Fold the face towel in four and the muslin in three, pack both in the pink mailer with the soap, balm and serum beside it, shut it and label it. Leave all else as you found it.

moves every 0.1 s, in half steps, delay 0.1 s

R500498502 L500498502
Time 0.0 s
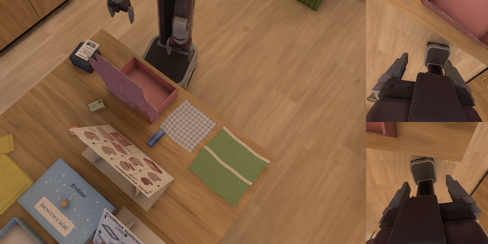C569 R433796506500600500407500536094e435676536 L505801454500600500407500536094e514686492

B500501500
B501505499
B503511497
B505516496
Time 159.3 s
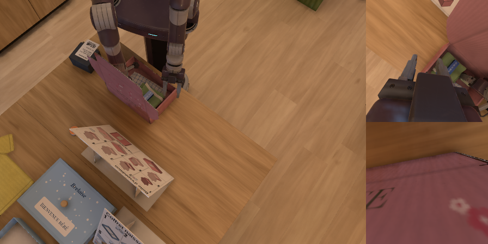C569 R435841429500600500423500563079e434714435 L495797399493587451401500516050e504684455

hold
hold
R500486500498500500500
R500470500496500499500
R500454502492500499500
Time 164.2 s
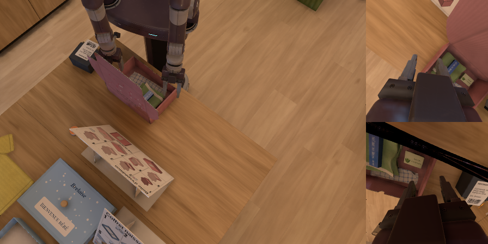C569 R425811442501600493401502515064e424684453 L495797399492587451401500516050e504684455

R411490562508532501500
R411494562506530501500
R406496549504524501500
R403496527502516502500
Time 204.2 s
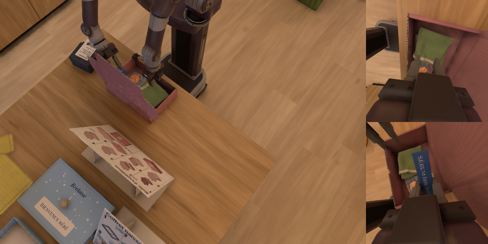C569 R431808435545572448424500435029e422706496 L474807422499600498437498423035e495690450

R508500497503498504500 L489414494491500507500
R510502496505498507500 L487404492487500510503
R514504496505498507500 L486402490484500513500
R514504496505500507500 L486402488480500515500
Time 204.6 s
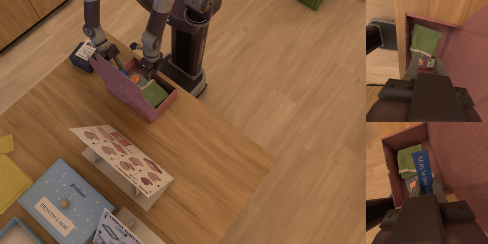C569 R433809434543575450425499434029e424706495 L472789420492599489437486423041e502679459

R516506496507500509500 L484402488478500518500
R515508494507498509500 L484404486477500520504
R519512493507498509500 L481404483475500522500
R521512493507498509500 L481408481473500522500
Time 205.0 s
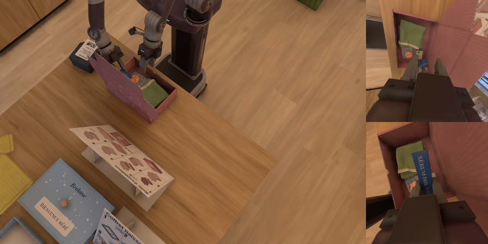C569 R436811432539580455426498433029e427705493 L468768417478594473441465428045e513670473

R523514490510496511500 L476416477471500523500
R524516488510496513500 L474426476473500522500
R522516488508498513500 L473436472475500522500
R521516491508500511500 L476448473477500520500
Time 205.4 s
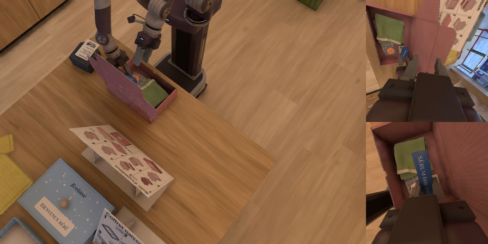C569 R441814430533586462428497431029e432706488 L463751412464581455448442437045e521667483

R517512493505500509500 L479462479480500515500
R514508496503498508500 L484474486486500512500
R512510498505498509500 L491486495
R514514496508498511500
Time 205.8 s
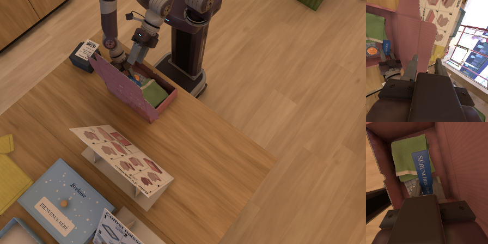C569 R445817428527590466429495430029e437707485 L459744407456571445455430445045e522666484

R523520492512496514500 L500498502
R530524487515496518500
R532526485515496520500
R532524485517496520500
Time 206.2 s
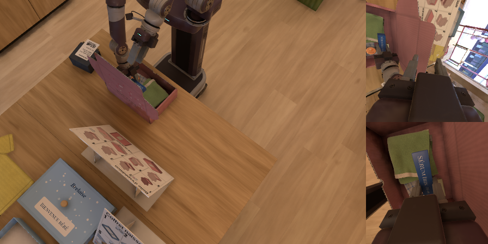C569 R450822426517595476431494428029e443709479 L459744407456571445455430445045e522666484

R532524485517496520500
R532526485517494518500
R530526483519494515500
R524526484518494513500
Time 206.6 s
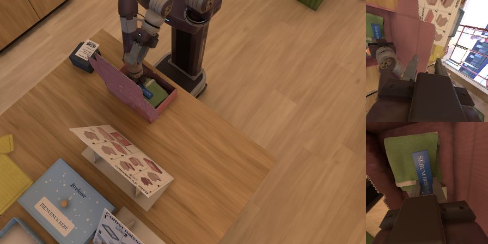C569 R457828422505599490435496424029e452716473 L459744407456571445455430445045e522666485

R515526490515496508500
R508524497509500503500
R504514501
R502504502500500500500
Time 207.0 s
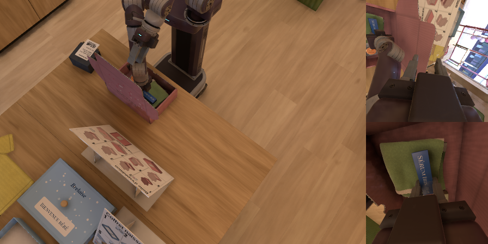C569 R460834419500600500437500423029e457728469 L459744407456571445455430445045e522666484

hold
hold
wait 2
R498496502
hold
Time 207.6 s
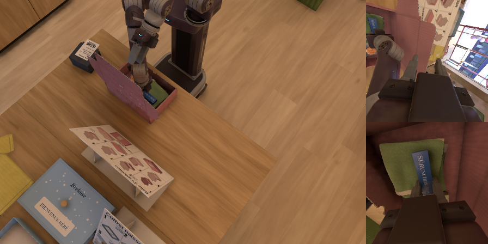C569 R460834419500600500437500423029e457729469 L459744407456571445455430445045e522666484

R498498502
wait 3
R501500504
hold
R500500502
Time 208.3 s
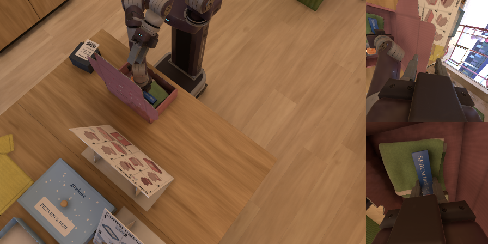C569 R460834419500600500437500423029e457729469 L459744407456571445455430445045e522666484

R500500502500500500517
hold
hold
hold
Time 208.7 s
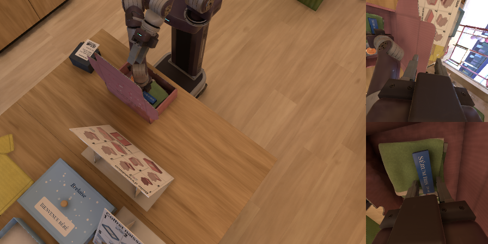C569 R460835419500600500437500423046e457729469 L459744407456571445455430445045e522666484

R498494502
R499478504498504498500
R499460506496508499500
R497444509492514499500
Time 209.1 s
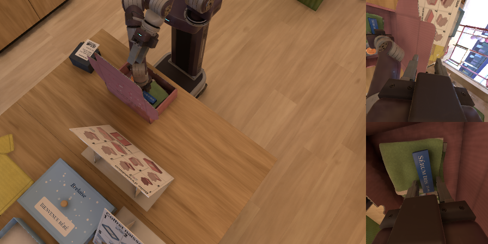C569 R460833419500600500436500423046e457727470 L459744407456571445455430445045e522666484

R494438511490518500500
R490444514486522498500
R484456517481526497500
R481466519477528495500
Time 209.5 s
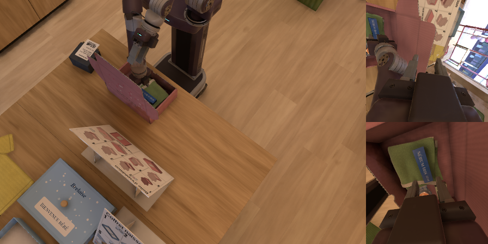C569 R459821421501600491427494432046e456713474 L459744407455571445455430445045e522666484

R477472522477526495500
R475474524475524496500
R474474526475524496500
R474474526475524494500
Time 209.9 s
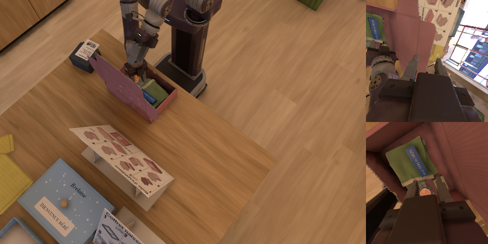C569 R455816424501597476416487448046e453702479 L459744407455571445455430445045e522666484

R473472524475524494500
R469472525473524494500
R466474526473522494500
R466472526473522494500
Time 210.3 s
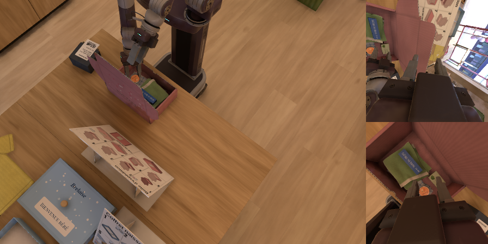C569 R449810429499590457407483467046e450695485 L459744407455571445455430445045e522666484

R466470526473522494500
R466472526471520494500
R462472526471518494500
R453468534470514492500 L498506498
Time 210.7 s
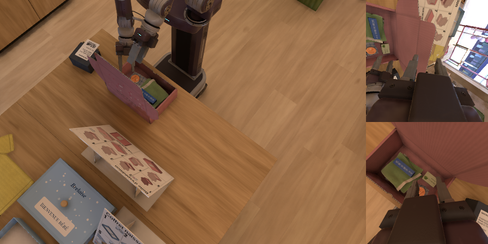C569 R440804435494578438402483488046e446692489 L459744407455571445455430445045e522666484

R443462539468510491503 L493514491e485498480
R432458545468506489500 L486520486
R422458546470502487496 L483524480
R420462543474496486500 L482528478
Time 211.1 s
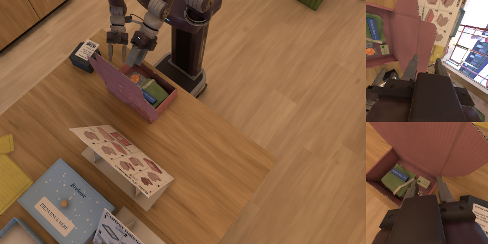C569 R429796443493563422401489500049e434691494 L457746405455571446455430445045e519666481

R418464535476492490500 L482528478
R421470524480488491500 L483528480
R426474518483486493500 L484528478
R439480513487490496500 L484528478
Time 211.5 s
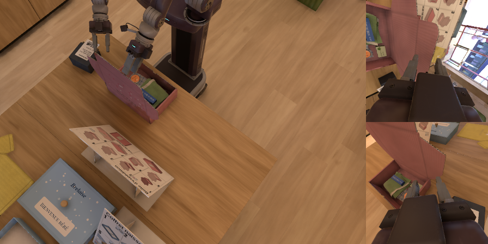C569 R411788450503548413400498496045e414691506 L453753400456571446455430445045e513668474

R457488511491494497500 L486528478
R479492507496496499500 L491522481
R494496503 L494514487
L499506494
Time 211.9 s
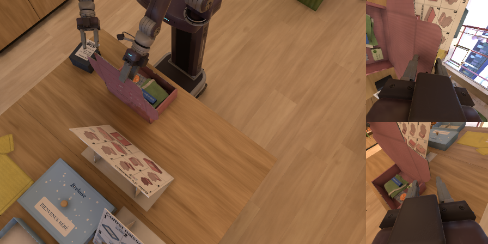C569 R402786452509542410400500490045e405693512 L449759396456571446455430445045e508672467

hold
hold
hold
L500498502
hold
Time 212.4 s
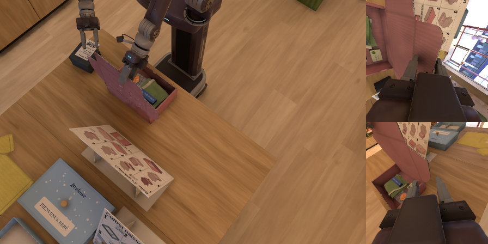C569 R401785452509542410401500490045e405693512 L449760394456571445455430445045e507672466

R504498499
hold
hold
hold
L505502503500500500495
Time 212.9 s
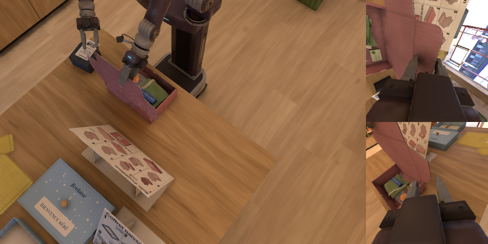C569 R402785452509542410401500490045e405693512 L449760394456571445455430445045e507672466

L505506507
L507508509500500500495
L510512511
L512518512500500500495
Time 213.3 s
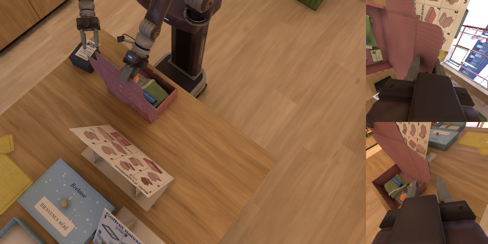C569 R402785452509542410401500490045e405693512 L449761395455571445455429445036e507672466

L512522514
L512526514502500500495
L510524511
L510526511502500500495
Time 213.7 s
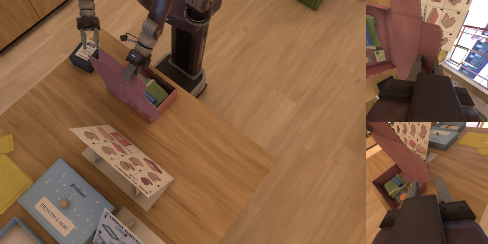C569 R402785452509542410401500490045e405693512 L452763398455570445456429446029e508672467

L508524511
L505516507500500500495
hold
L500506500500498500495
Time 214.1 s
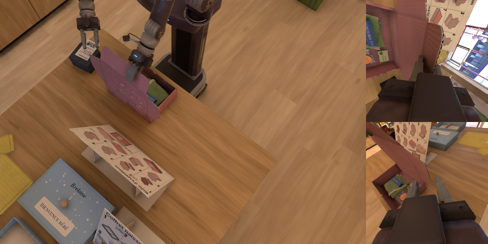C569 R402785452509542410401500490045e405693512 L453766400455571445455429445022e508673467

L500506500
L500504500500500500495
hold
L502500500498500502495
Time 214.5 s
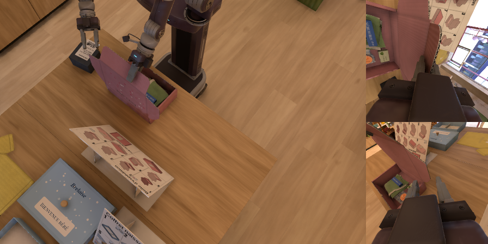C569 R402785452509542410401500490045e405693512 L453767400456571446455430445015e507673467

hold
L500498502498500502497
L500498502
L500496502498500502497
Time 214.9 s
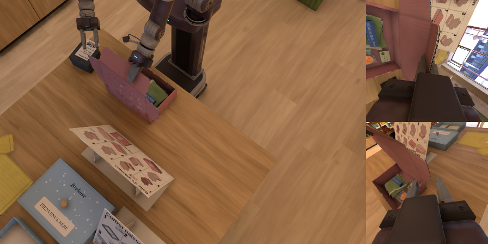C569 R402785452509542410401500490045e405693512 L453767400456572446455430445010e507673466

hold
hold
hold
L502498500498500502497
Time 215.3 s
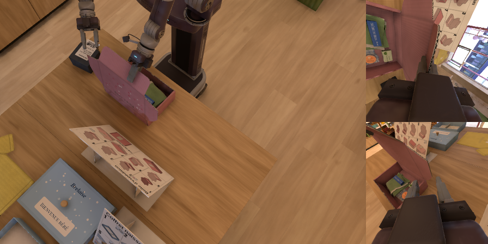C569 R402785452509542410401500490045e405693512 L453767400456572446455430445007e507673467

hold
hold
hold
L498500502
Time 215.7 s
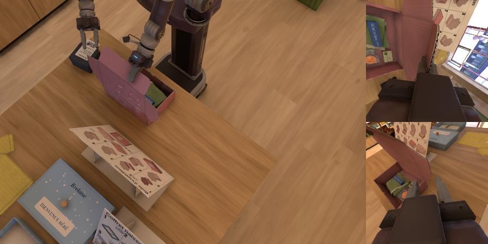C569 R402785452509542410401500490045e405693512 L453767400456572446455430445007e507673466

L498502502496500503500
L500504502497500505500
L502504502497500505500
L502500500495500505500
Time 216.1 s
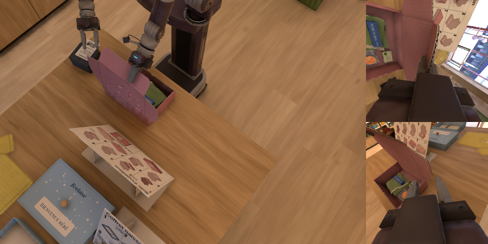C569 R402785452509542410401500490045e405693512 L453768400456571445455429445007e507674466

L500500500491500507500
R502498500 L498500498488500512500
L498500498484500515500
L497502496482500515500
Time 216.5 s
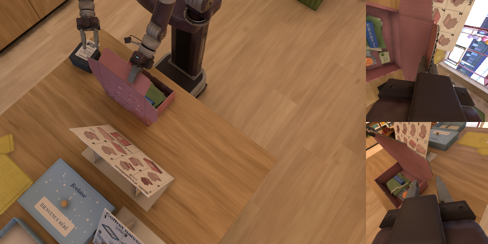C569 R402785452509542410401500490045e405693512 L453769400453566441458425449007e506675466

L497502496480500517500
L495502497478500518500
L495504495478500518500
L497504494480500517500
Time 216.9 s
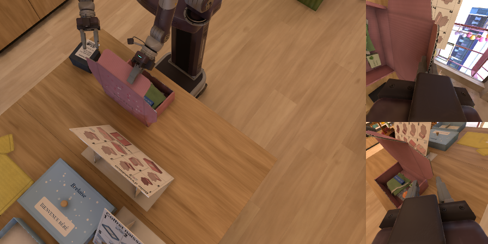C569 R402785452509542410401500490045e405693512 L452769399447553434466415459007e505679463

L497504496480500517500
L497504494480500517500
L497504494480500517500
L495506495480500515500
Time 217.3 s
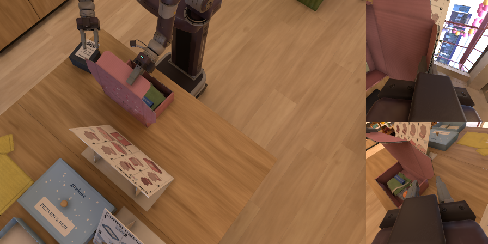C569 R402785452509542410401500490045e405693512 L451770398441536428477407472007e501686459

L495506495480500515500
L497506494482500515500
L497506494482500515500
L497506494482500515500
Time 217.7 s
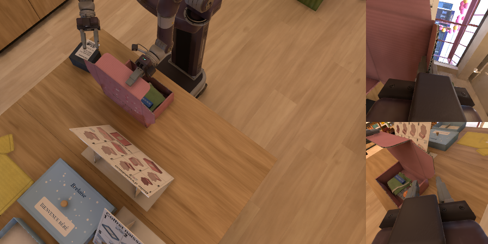C569 R402785452509542410401500490045e405693512 L450771396437515423491401489007e497696454

L495506493482500515500
L495506493482500515500
L495508495482500515500
L495508495482500515500
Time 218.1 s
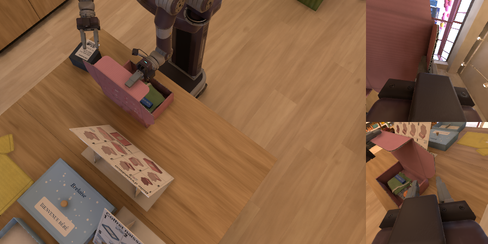C569 R402785452509542410401500490045e405693512 L449772395437496423503400503007e493707449

L495510495482500515500
L497510494484500513500
L497508494485500510500
L497508494489500508500
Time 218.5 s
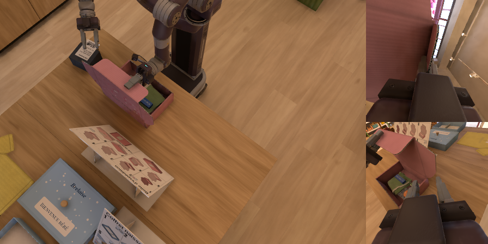C569 R402785452509542410401500490045e405693512 L448773394438477425515403518007e491719446

L499508496493500505500
hold
hold
L502506500
